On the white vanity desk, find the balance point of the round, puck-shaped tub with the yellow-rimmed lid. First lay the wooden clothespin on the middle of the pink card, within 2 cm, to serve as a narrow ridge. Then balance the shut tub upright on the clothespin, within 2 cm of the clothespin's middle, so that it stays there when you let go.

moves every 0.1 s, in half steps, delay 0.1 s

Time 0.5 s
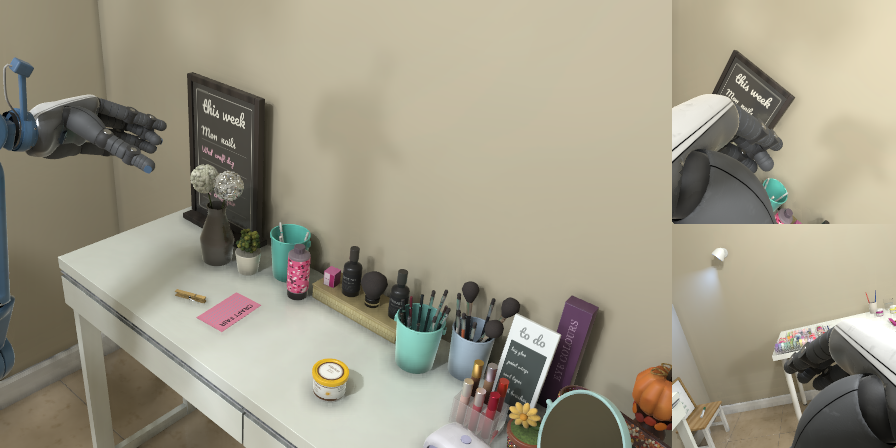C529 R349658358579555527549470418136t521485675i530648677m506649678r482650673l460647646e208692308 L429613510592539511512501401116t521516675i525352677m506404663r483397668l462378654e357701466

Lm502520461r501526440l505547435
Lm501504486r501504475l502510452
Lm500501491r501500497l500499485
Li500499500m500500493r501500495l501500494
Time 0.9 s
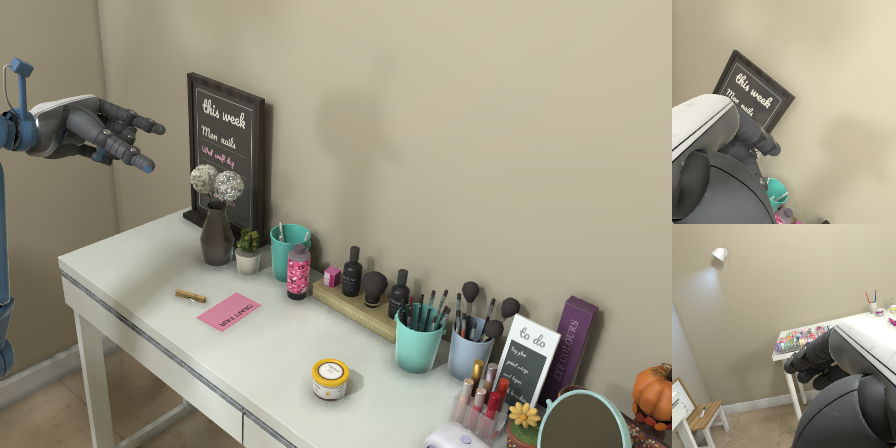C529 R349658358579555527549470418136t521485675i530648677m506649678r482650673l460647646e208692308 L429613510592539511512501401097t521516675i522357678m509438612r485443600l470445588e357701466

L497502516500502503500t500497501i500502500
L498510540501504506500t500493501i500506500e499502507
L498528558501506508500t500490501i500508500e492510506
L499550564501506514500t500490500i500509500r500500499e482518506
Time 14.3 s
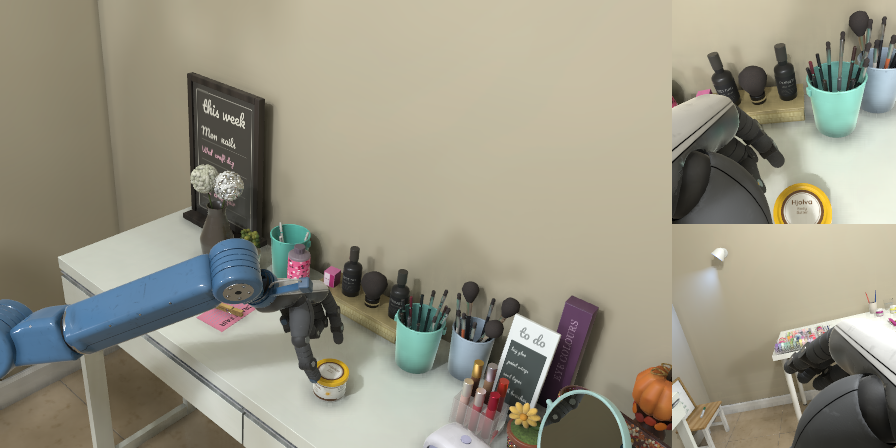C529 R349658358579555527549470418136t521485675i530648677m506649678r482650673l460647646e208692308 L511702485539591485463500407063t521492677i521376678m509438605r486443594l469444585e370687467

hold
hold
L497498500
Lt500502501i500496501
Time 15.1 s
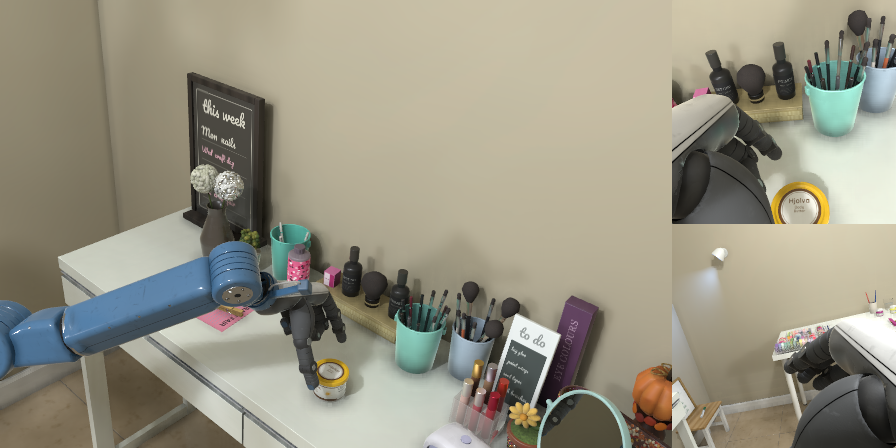C529 R349658358579555527549470418136t521485675i530648677m506649678r482650673l460647646e208692308 L511702485539591484462500407091t521510677i521358678m509438605r486443594l469444585e369687467

hold
hold
hold
Lt500501500
hold
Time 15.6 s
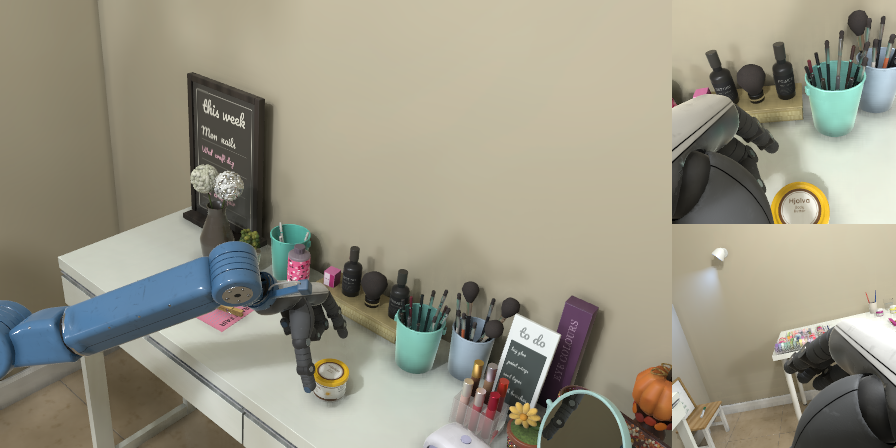C529 R349658358579555527549470418136t521485675i530648677m506649678r482650673l460647646e208692308 L511702485539591484462500407100t521516675i521352676m509438605r486443594l469444585e369687467

hold
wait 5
L498510496t500491502i500510502
L499526494t500488502i500513502
L501540493t500487501i500514501
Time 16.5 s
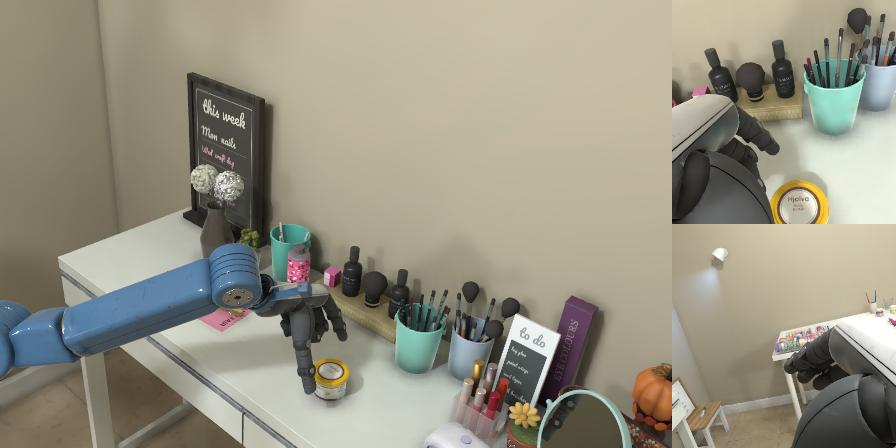C529 R349658358579555527549470418136t521485675i530648677m506649678r482650673l460647646e208692308 L511705484539591484462500407087t521508677i521362678m509438605r486443594l469444585e369688467

L502542494t500489500i500511500
L501536496t500490500i500510500
L501524498t500490500
L498510499t500495500i500506500
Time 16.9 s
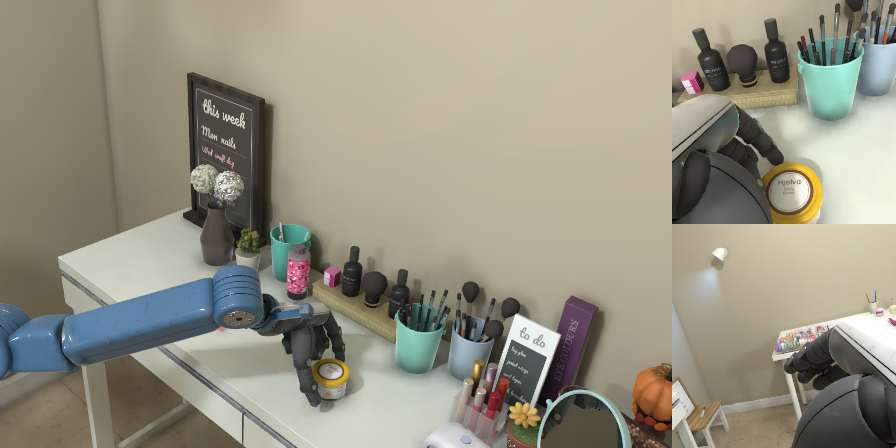C529 R349658358579555527549470418136t521485675i530648677m506649678r482650673l460647646e208692308 L512714484539591484463500407066t521494677i521375678m509438605r486443594l469444585e367690468

Lt500496500
Lt500499500
Lt500495500i500505500m500500499r500500498l501500499
Lt500499500i500503500m500500501r500500499l501500500
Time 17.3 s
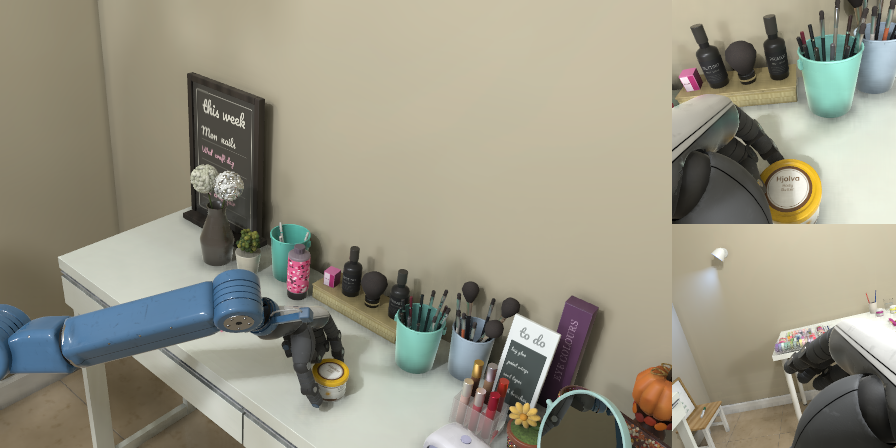C529 R349658358579555527549470418136t521485675i530648677m506649678r482650673l460647646e208692308 L512714484539591484463500407059t521490677i521380678m509438605r486443594l470444584e367690468

Lt500497500i500505500r500500501
Lt500495500i500507500r500500501
Lt500491500i500509500
Lt500489500i500510500
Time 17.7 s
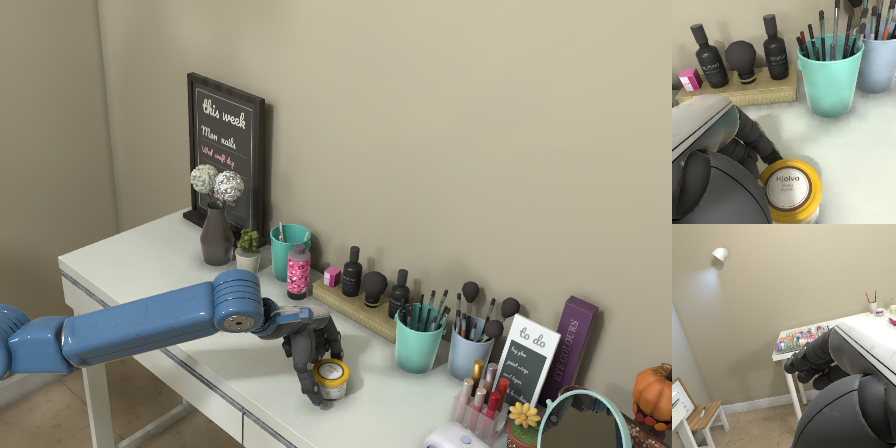C529 R349658358579555527549470418136t521485675i530648677m506649678r482650673l460647646e208692308 L512714484539591484463500407049t521483677i521389678m509438606r486443594l470444584e367690468

Lt500489500i500505501
Lt500490500i500497500
Lt500490500
Lt500500499i500506499m500500499r500500499
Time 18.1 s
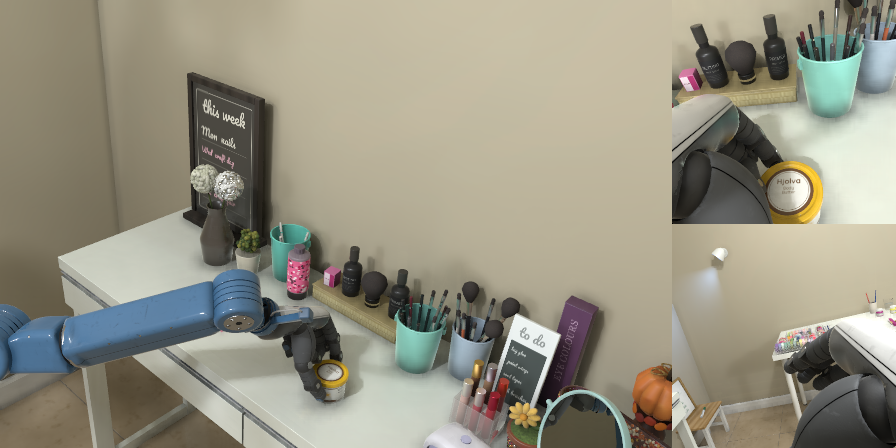C529 R349658358579555527549470418136t521485675i530648677m506649678r482650673l460647646e208692308 L512714484539591484462500407036t521471677i521389678m509438606r486443594l470444584e367690468

Lt500497499i501515499m500500496r500499496l500500497
Lt501491498i502520498m500501495r500500496l500500496
Lt502485498i502514498m500500495r500500496l501500496
Lt502482497i502514498m500500495r500500496l501499496
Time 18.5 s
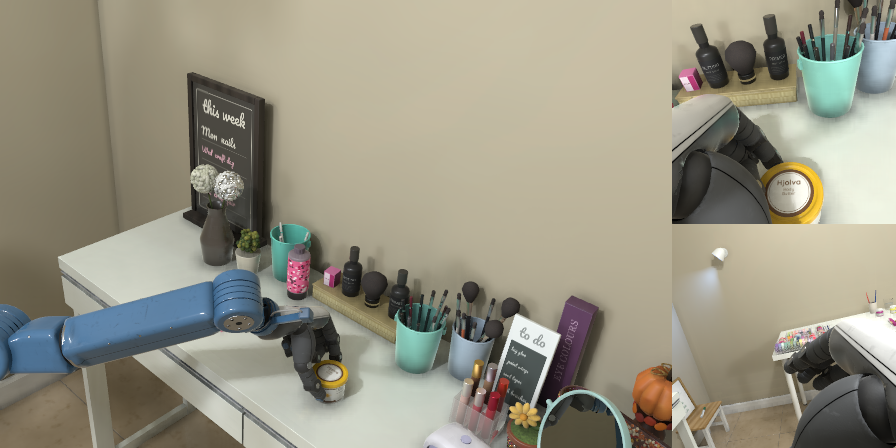C529 R349658358579555527549470418136t521485675i530648677m506649678r482650673l460647646e208692308 L512714484539591484463500407035t521474676i522396678m509439601r486443590l470444581e367690468

Li501514498m500500495r500500496
Lt501484498m500500496r500499496l500499497
Lt501485498m500500496r500499496l500499497
Lm500500496r499499496l500499497
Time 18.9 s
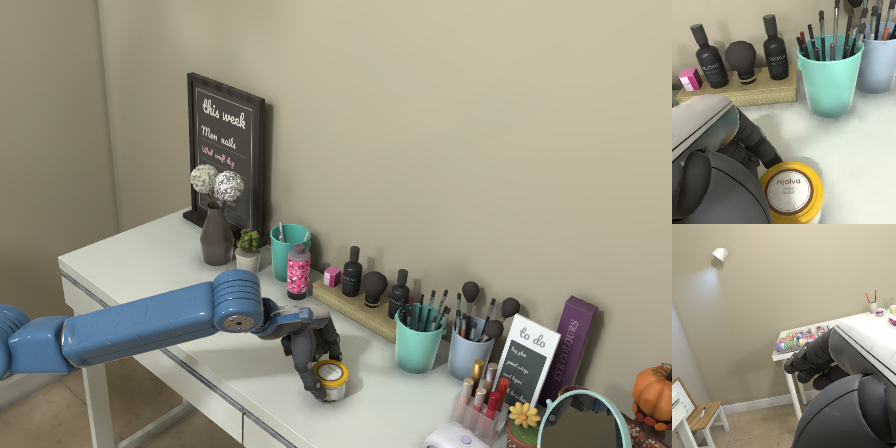C529 R349658358579555527549470418136t521485675i530648677m506649678r482650673l460647646e208692308 L512714484539591484462500407035t522473676i521395678m509439595r486442584l470442576e367690468

L496494502i502516497m500499496r499499496l500499497
L490480509
L480464517m500498498r500498498l500499498
L464458537
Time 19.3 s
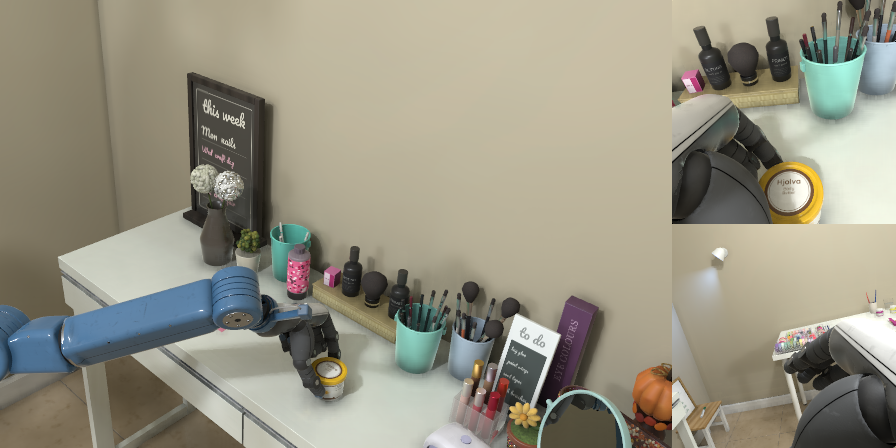C529 R349658358579555527549470418136t521485675i530648677m506649678r482650673l460647646e208692308 L510711486539591484463500407036t522473677i521395678m509437590r486441580l469441573e366691468

L447462555
L435470569500502500500t500485498m500499499r499498499
L429476573
L427482575
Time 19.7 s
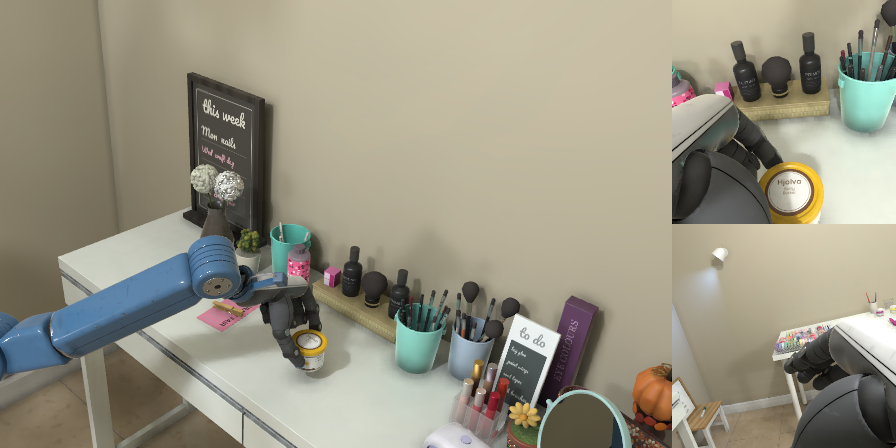C529 R349658358579555527549470418136t521485675i530648677m506649678r482650673l460647646e208692308 L498705499540590484462501408037t521473677i521395678m509436589r485439579l469441572e360699472

L428484578499502502500e468538538
L428490578e467536543
L426492579
L426494576502502501500
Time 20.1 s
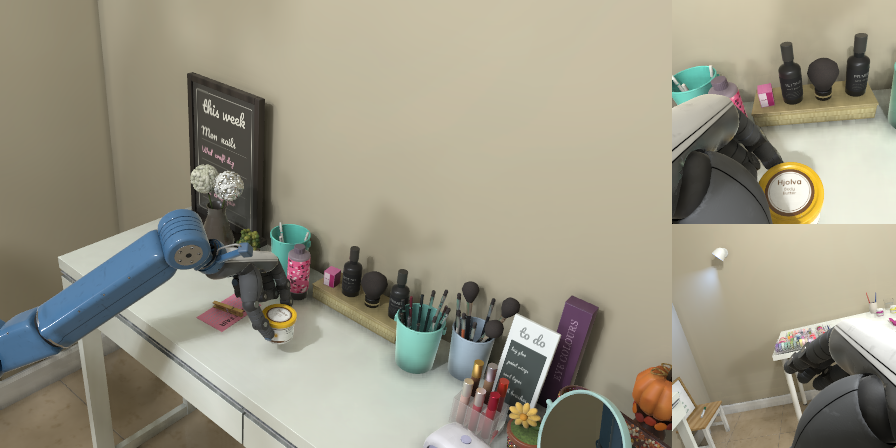C529 R349658358579555527549470418136t521485675i530648677m506649678r482650673l460647646e208692308 L482703515540590483461500408037t521473677i521395678m509436589r485439579l469441572e352708480

L426498576
L426502576
L428504578e464528540
L434508570499502502500
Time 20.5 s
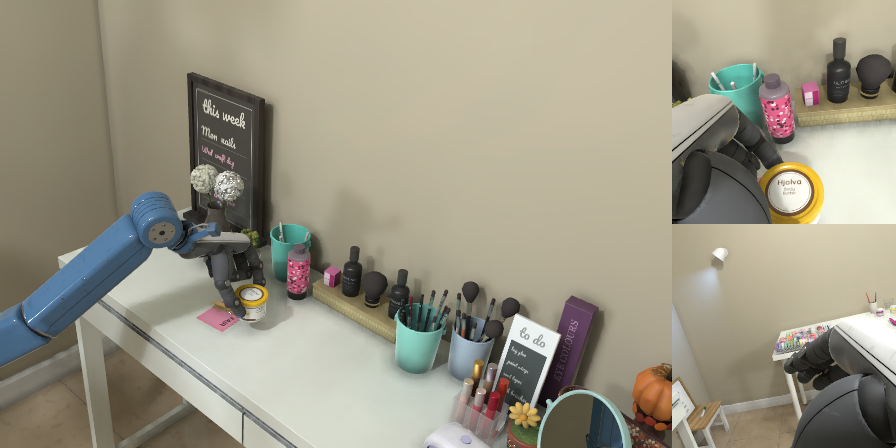C529 R349658358579555528549470418136t521485675i530648677m506649678r482650673l460647646e208692308 L467704532540590483460501408037t521473677i521395678m509436589r485439579l469441572e343715488

L443512559
L458514541
L473516527t502485498i501515498
L487508513
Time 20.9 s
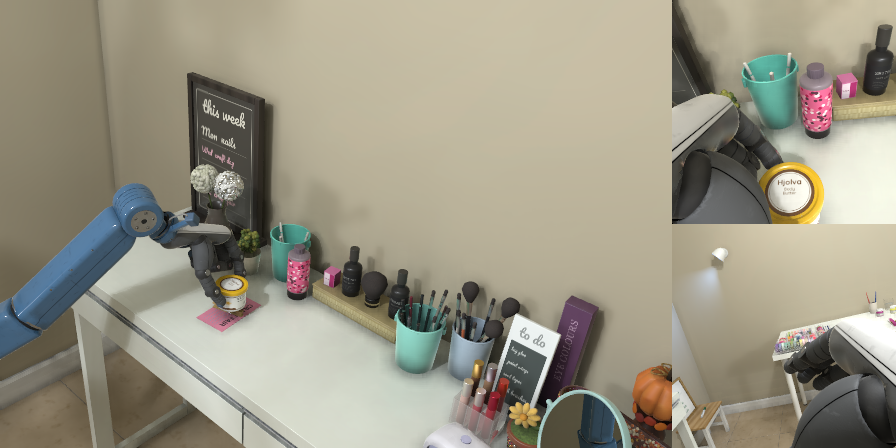C529 R349658358579555527549470418136t521485675i530648677m506649678r482650673l460647646e208692308 L458707541539590482459500409037t521473677i521395678m509436589r485439579l469441572e336719492

L495502503
hold
hold
hold
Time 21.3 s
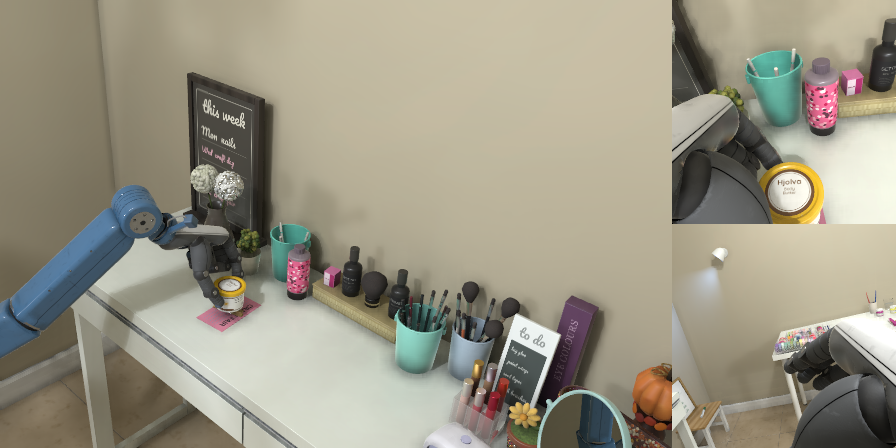C529 R349658358579555527549470418136t521485675i530648677m506649678r482650673l460647646e208692308 L458708542539590482459500409037t522473677i521395678m509436589r485439579l469441572e336719492

L497496500
L497500500
L497504500
L497508500
L497508500
L497506500
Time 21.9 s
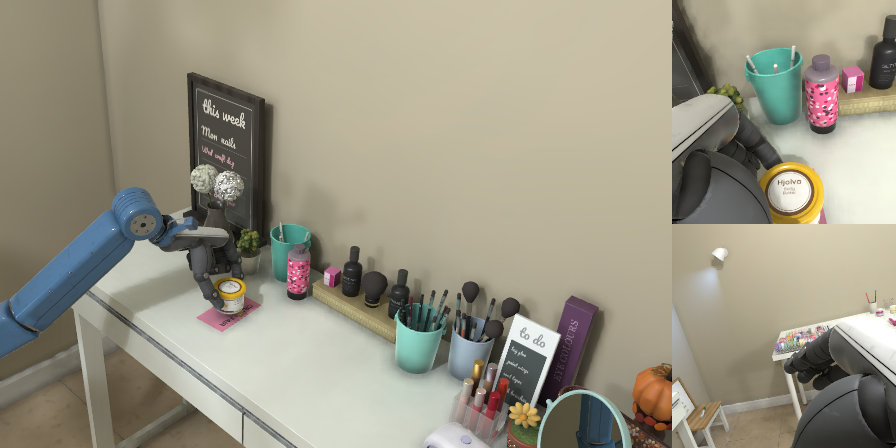C529 R349658358579555527549470418136t521485675i530648677m506649678r482650673l460647646e208692308 L458710542539590482459500409037t522473677i521395678m509436589r485439579l469441572e335720492

L497494500
hold
Lt499485497i502515497
hold
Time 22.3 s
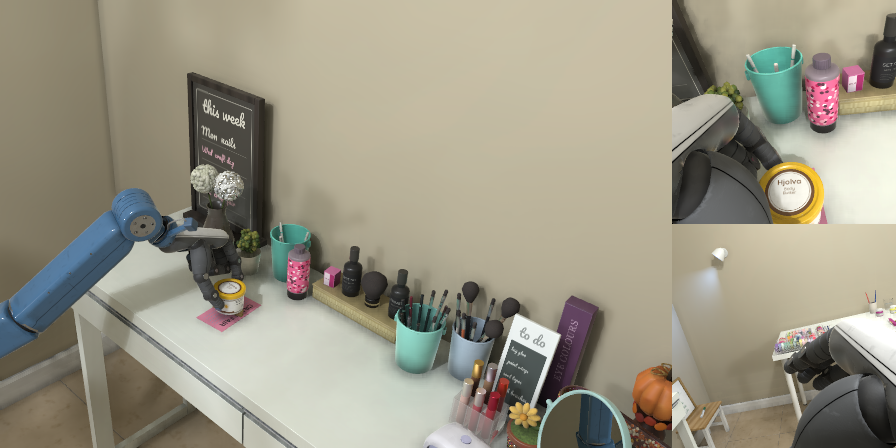C529 R349658358579555527549470418136t521485675i530648677m506649678r482650673l460647646e208692308 L458710542539590482459500409037t522473677i521395678m509436589r485439579l469441572e335719492

hold
hold
L497498500t501489498i502511498
Lt500496500i500504500
Lt500501500i499500500
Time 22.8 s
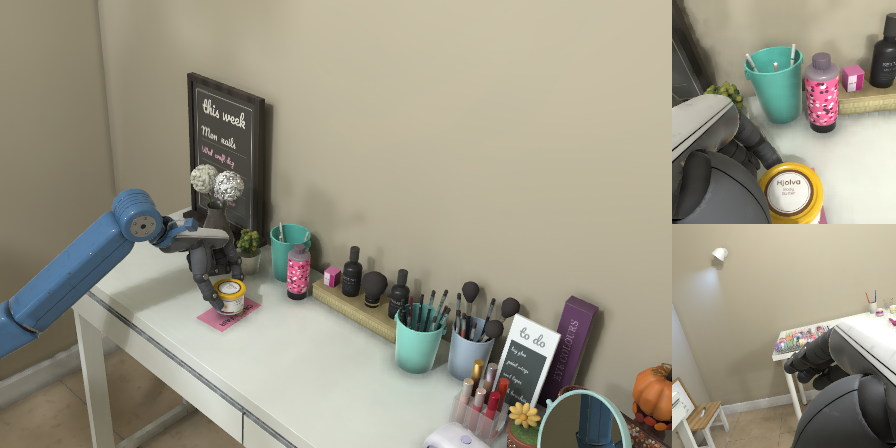C529 R349658358579555527549470418136t521485675i530648677m506649678r482650673l460647646e208692308 L457710542539590482459500409037t521474676i521395678m509436589r485439579l469441572e335719492

Li500499500
hold
Lt500501500i500499500
Lt500503500i500497500
Lt500507500i500493500m500501505r500502503l501502503
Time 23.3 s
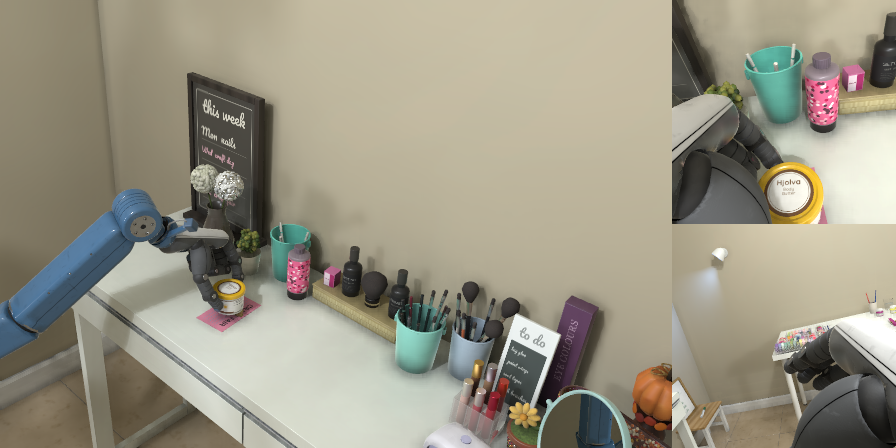C529 R349658358579555527549470418136t521485675i530648677m506649678r482650673l460647646e208692308 L457710542539590482459500409041t521476676i521393678m509436589r485439579l469441572e335720492

Lt500508500i500491500m500502510r500501505l500501505
Lt500507500i500492500m500503511r501504506l501504505
Lt501504500m500500508r500502508l501502506
Lm500500506r500500505l500500505
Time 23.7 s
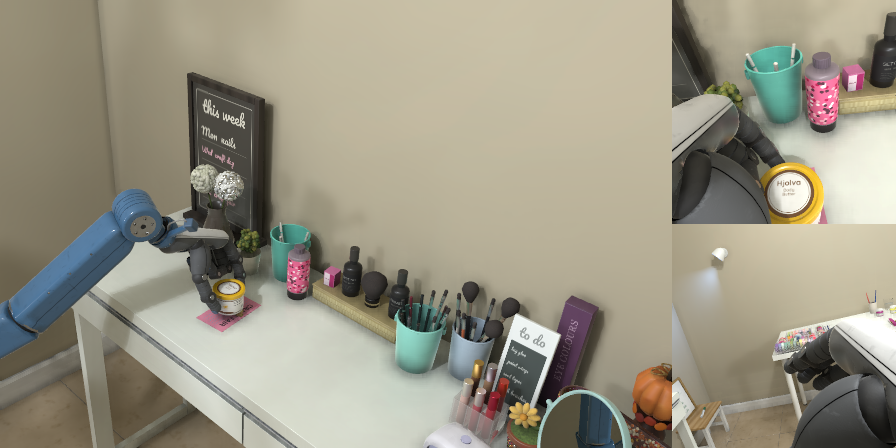C529 R349658358579555527549470418136t521485675i530648677m506649678r482650673l460647646e208692308 L457710542539590482459500409053t521485676i521383678m509438601r486443587l469445579e335720492

Lr500500506l501500505
Lr500500503
Lm500500501r500500503
Lr500500501l500500501
hold
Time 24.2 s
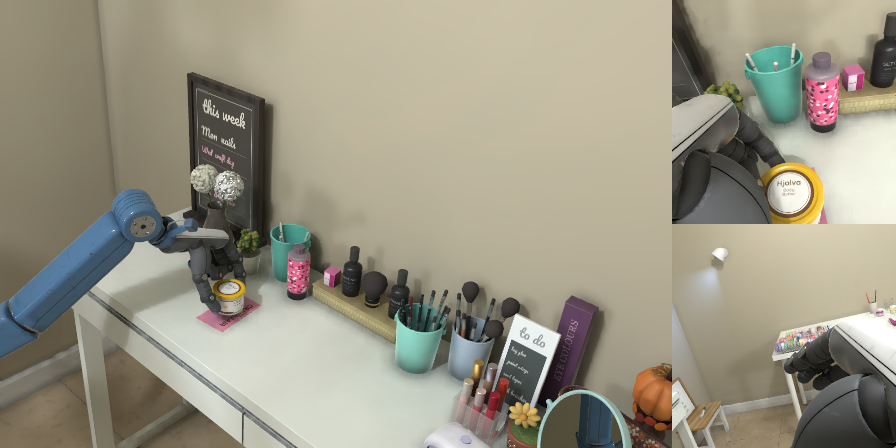C529 R349658358579555527549470418136t521485675i530648677m506649678r482650673l460647646e208692308 L457710542539590482459500409054t522486676i521382678m509438605r486443593l469445584e335720492

hold
L497478500t500503500i501496500
L496458499t500506500i501493500
L490434497t500508500i500492500
L483420496
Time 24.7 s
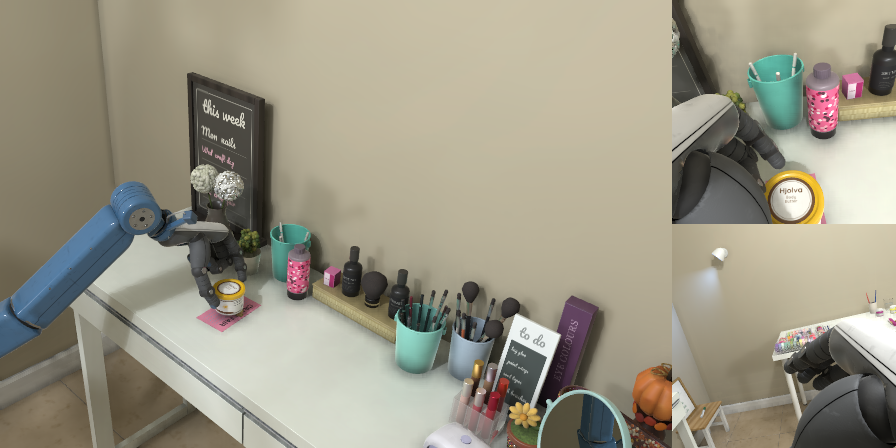C529 R349658358579555527549470418136t521485675i530648677m506649678r482650673l460647646e208692308 L457703542539590483459500409063t521491677i521375678m509438605r486443593l469445584e338718492

L465410492
L449410486e525484508
L436420480
L427434481
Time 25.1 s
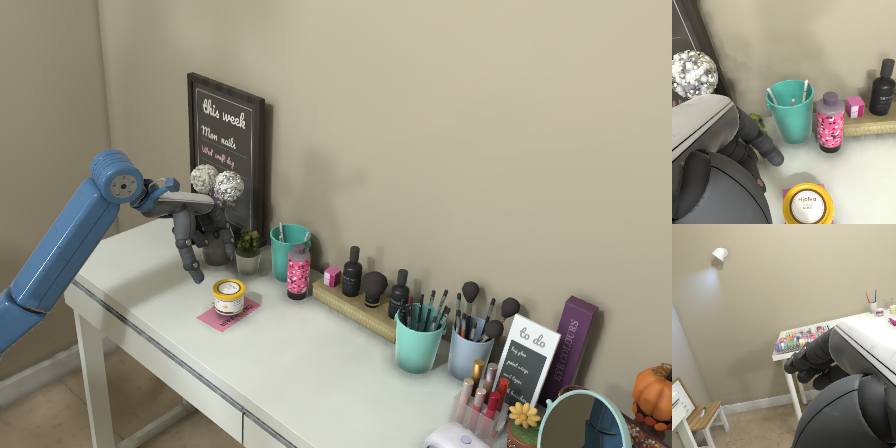C529 R349658358579555527549470418136t521485675i530648677m506649678r482650673l460647646e208692308 L447685539540590483460501408067t521494676i521373678m509438605r486443593l469445584e343715493

L432454482
L446468484
L469484490
hold
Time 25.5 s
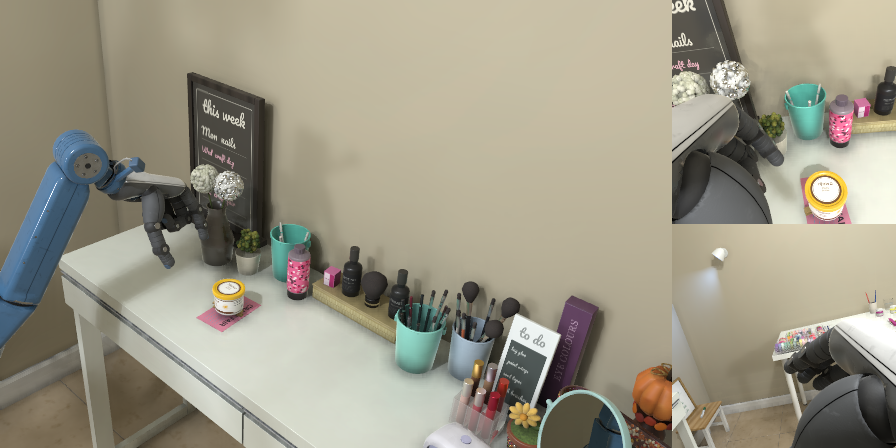C529 R349658358579555527549470418136t521485675i530648677m506649678r482650673l460647646e208692308 L436677536540590483460501408067t521494676i521373678m509438605r486443593l469445584e342715492

hold
hold
hold
hold
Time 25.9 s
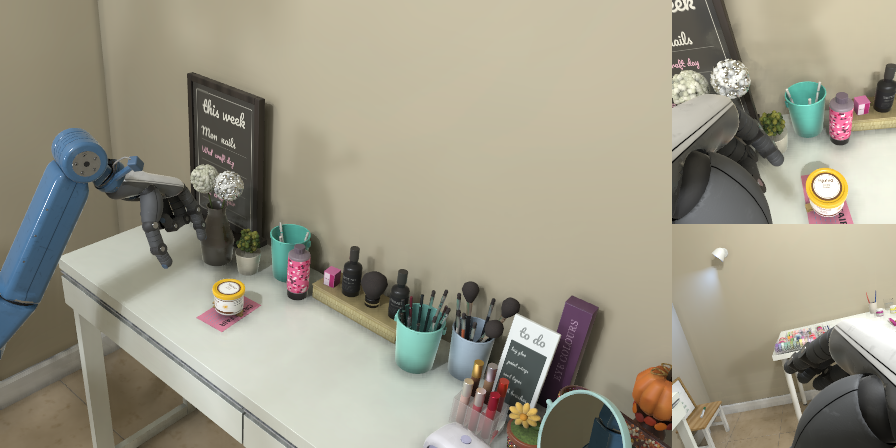C529 R349658358579555527549470418136t521485675i530648677m506649678r482650673l460647646e208692308 L436678536539590483459500409067t521494676i521373678m509438605r486443593l469445584e343715492

hold
hold
hold
hold
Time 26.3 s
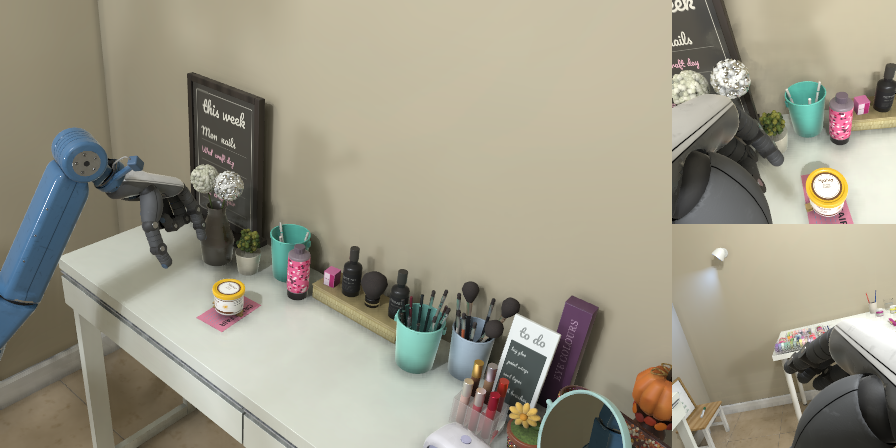C529 R349658358579555527549470418136t521485675i530648677m506649678r482650673l460647646e208692308 L436678536539590482459500409067t521494676i521373678m509438605r486443593l469445584e343715492

hold
hold
hold
hold
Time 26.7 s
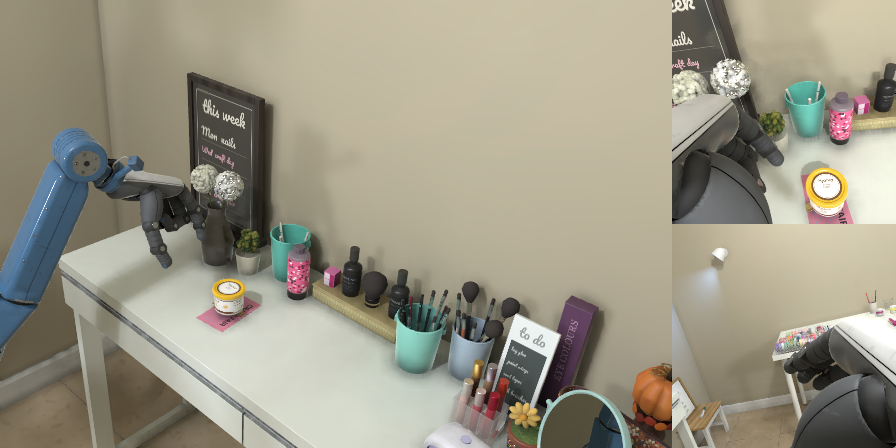C529 R349658358579555527549470418136t521485675i530648677m506649678r482650673l460647646e208692308 L436678536539590482459500409067t521494676i521373678m509438605r486443593l469445584e343715492

done
